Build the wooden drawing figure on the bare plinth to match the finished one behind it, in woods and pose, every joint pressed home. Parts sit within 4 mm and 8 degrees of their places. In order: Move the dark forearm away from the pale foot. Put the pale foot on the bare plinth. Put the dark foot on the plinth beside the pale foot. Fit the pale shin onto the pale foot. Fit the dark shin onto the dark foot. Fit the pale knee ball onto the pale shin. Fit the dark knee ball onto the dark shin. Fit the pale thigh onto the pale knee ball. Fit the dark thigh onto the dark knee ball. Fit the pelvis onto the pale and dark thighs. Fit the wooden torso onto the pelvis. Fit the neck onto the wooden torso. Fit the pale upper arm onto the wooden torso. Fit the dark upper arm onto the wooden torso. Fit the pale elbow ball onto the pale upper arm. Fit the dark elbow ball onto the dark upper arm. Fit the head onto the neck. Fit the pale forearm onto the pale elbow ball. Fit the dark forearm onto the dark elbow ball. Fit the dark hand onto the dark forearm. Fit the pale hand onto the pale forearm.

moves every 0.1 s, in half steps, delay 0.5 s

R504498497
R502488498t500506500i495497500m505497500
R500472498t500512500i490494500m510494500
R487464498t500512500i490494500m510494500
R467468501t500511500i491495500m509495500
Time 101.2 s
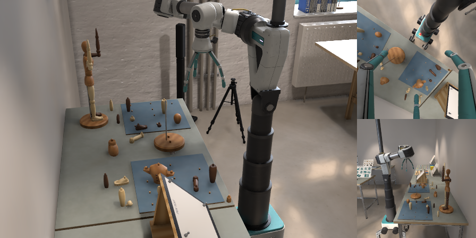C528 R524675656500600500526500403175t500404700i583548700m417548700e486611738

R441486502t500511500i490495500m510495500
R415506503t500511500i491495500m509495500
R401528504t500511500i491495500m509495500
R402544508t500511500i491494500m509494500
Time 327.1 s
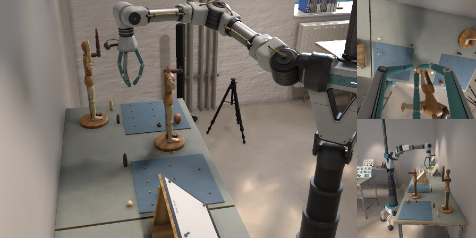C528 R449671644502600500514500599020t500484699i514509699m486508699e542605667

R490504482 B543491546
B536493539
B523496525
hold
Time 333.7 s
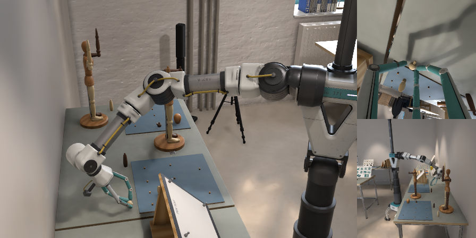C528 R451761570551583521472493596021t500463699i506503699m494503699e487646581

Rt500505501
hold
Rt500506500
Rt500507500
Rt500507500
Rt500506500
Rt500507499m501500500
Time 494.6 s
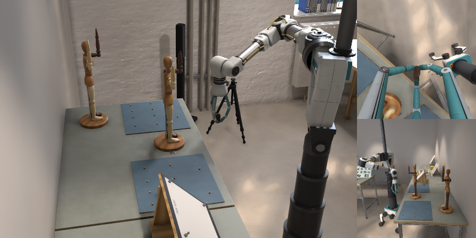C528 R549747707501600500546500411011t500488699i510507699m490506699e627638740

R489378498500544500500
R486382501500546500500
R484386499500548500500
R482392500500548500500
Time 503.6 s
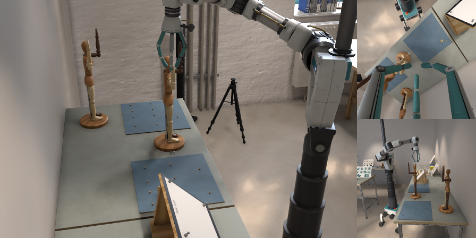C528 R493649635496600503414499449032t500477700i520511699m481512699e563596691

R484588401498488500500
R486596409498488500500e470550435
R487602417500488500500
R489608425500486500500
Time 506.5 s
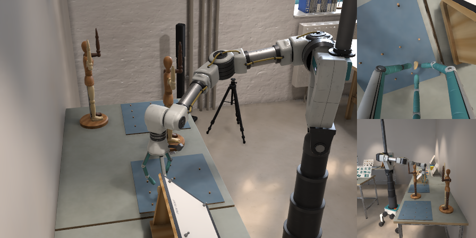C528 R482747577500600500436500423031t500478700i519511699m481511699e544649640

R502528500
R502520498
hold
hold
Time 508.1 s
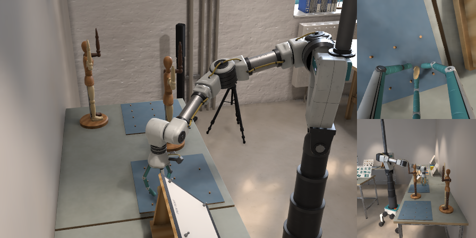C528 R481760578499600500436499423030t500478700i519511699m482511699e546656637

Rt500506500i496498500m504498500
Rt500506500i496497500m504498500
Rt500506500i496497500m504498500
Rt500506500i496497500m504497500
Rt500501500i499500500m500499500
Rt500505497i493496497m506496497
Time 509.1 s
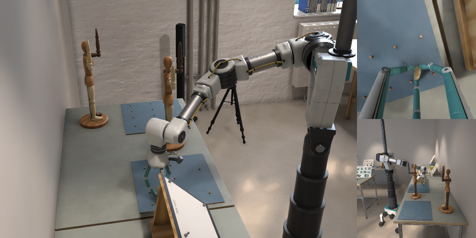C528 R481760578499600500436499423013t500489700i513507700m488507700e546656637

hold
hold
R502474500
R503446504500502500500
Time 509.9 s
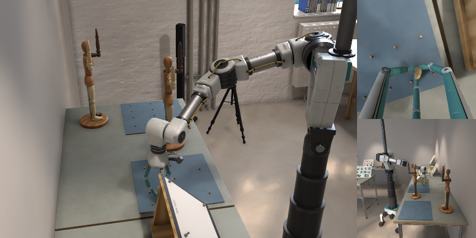C528 R481760578499600500436499423010t500491699i512507699m489506699e546656637

R506376552500516498500
R507378556500516498500
R508378560498516498500
R509380564500516498500
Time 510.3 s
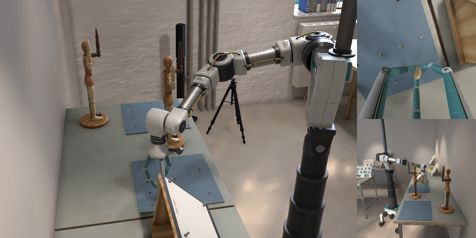C528 R481748580499600500434499425010t500491699i512507699m489506699e544650644

R511382565500516498500e515434564
R511382565500516498500e519436562
R514384567500518498500e523436561
R514384571499518496500e524442556
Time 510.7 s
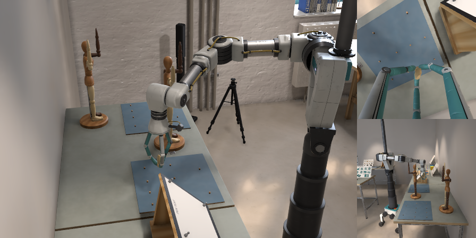C528 R482727589499600499427499431010t500491699i512507699m490507699e544636657

R515388573499518496500e528442556
R515388573500518498500
R517390574500518498500t500510497m515494495
R518390576500516498500
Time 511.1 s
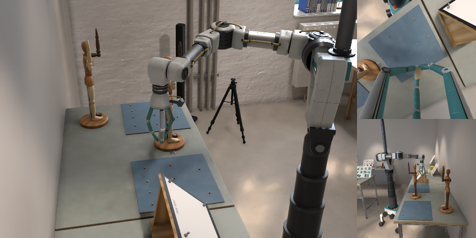C528 R483707600499600498421498439010t500491699i512507699m490507699e546625669

R518392578500516498500
R518392580500516498500e538454547
R521396582500516498500e542454547
R523398583500516498500e544454544
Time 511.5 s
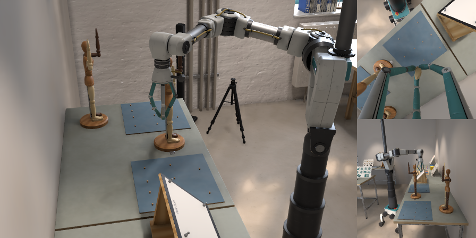C528 R486688613500600497415498447010t500491699i512507699m490507699e552614680

R523402585500516498500
R523410585500514498500
R522428579500512498500
R520448567i483491492m515495494
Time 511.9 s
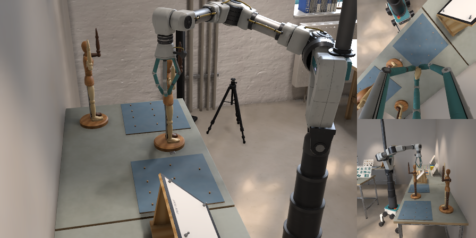C528 R489669627500600496410499456010t500491699i512507699m490507699e558606689

R516478548500506500500
R512502528502504500500
R506512511
hold
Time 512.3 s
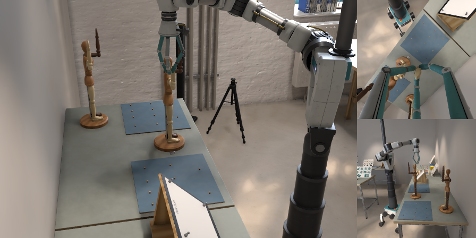C528 R492652642500600495406499465010t500491699i512507699m490507699e566599697

hold
Ri482492493m515493494
R504498497
hold
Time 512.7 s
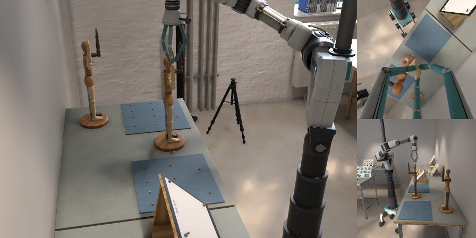C528 R495647652500600495405499469010t500492699i513507699m490508699e571598703

hold
hold
hold
R503498495
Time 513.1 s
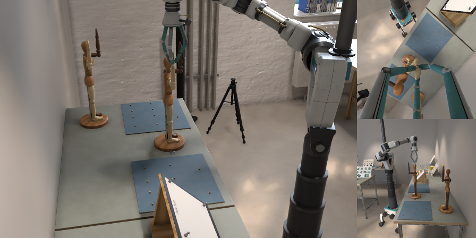C528 R495648653501600496405499469010t500492699i513507699m490508699e570598703

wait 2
R501498496500502500500t501509497
R501500496502506500500
R501502496504508497500
R501504496505510497500
R503504495504508497500
R503508495502506500500
R504510497
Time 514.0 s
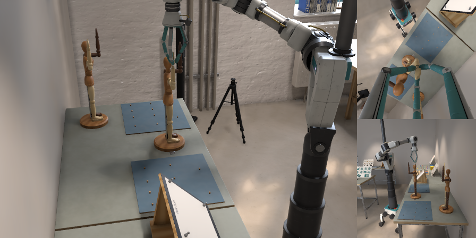C528 R495648652501600496405499469010t500492699i512507699m490507699e570598703

R502512498
R502512498
R501512496
R504512497
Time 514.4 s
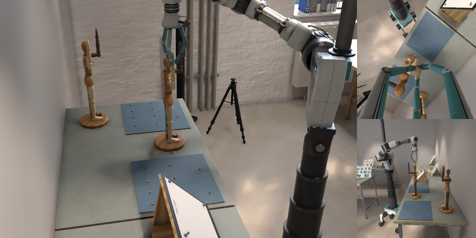C528 R495649652502600498403502474010t500492699i512507699m490507699e570598701

R504512497t501508497i482492493m514494495
R502498498
hold
hold
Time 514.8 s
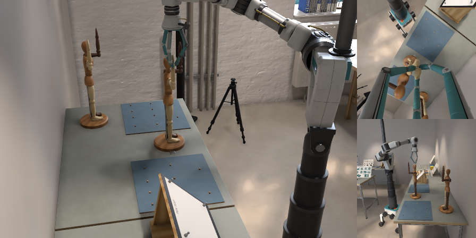C528 R495652652502600498403501476010t500492699i512507699m490507699e570599702

hold
hold
hold
Rt501507498i483492494m513494495
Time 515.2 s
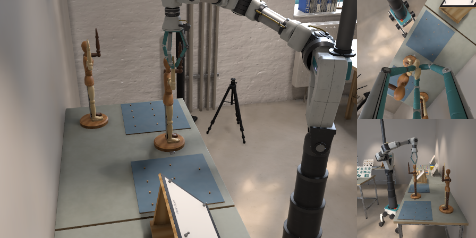C528 R496653652502600498403501476010t500492699i512508699m490507699e570600702

Rt500503499i492497498m506497498
Rt500499500i501500500m500501500
Ri501501500m499501500
Rt500499500i501501500m499501500
Rt500498500i501501500m498501500
Rt500496500i503502500m497502500
Rt500488500i508505500m492504500
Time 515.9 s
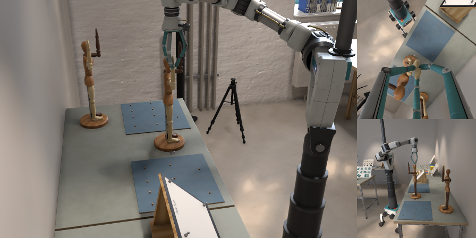C528 R495653652502600498403501476014t500490699i514508699m488508699e569600702

Rt500484500i513507500m488506500
Rt500483500i514508500m486507500
Rt500489500i509504500
Ri502501500
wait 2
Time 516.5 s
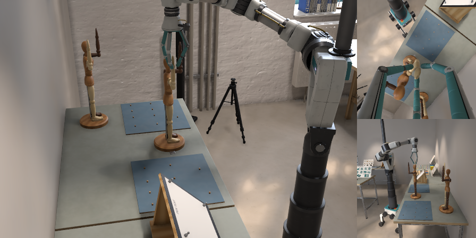C528 R495652652502600498403501476035t500477699i522513700m480512699e569600702

hold
hold
R504496497
hold
hold
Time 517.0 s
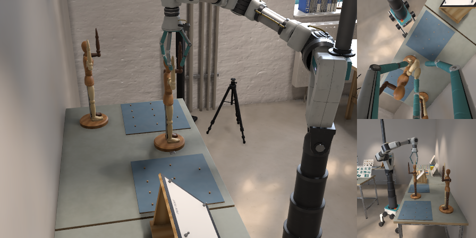C528 R495652652502600498403501476055t500466699i529517700m471517699e569600702

R503480495
R503460495
R507432496
R518414498e518446486
R538410505e534434497
R561418510e555428511
R587438515e568448535
R604458520e576470554
R611480522e574492564
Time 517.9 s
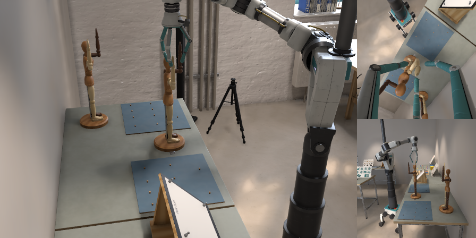C528 R496645652502600498403501476055t500466699i529517700m470517699e570595700

R610498520e570506565
R591514516e558514555
R567524509
R539522502
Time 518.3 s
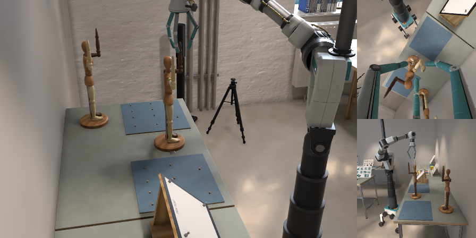C528 R504633654502600498403501476055t500466699i529517700m470517699e578586702

R520512498
hold
hold
hold
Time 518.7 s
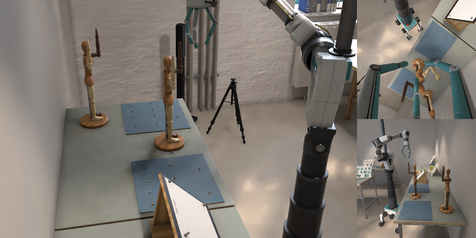C528 R524632658501600498403501475055t500466699i529517700m470517699e592586714

hold
hold
R502498498
hold
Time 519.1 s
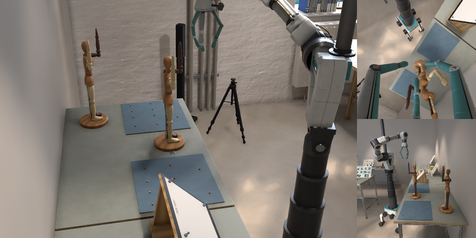C528 R527635659502600498403501476055t500466699i529517700m470517699e594587716

hold
hold
hold
hold
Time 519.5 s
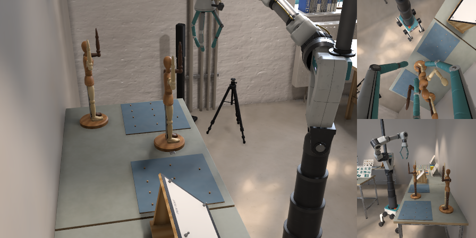C528 R527635659502600498403501476055t500466699i529517700m470517699e594587716

hold
hold
hold
hold
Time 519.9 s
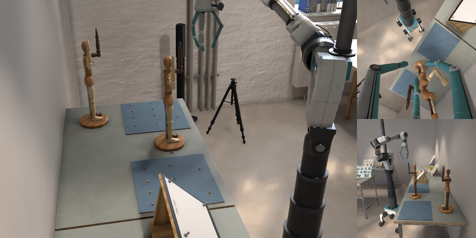C528 R527635659502600498403501476055t500466699i529517700m470517699e594587716

done
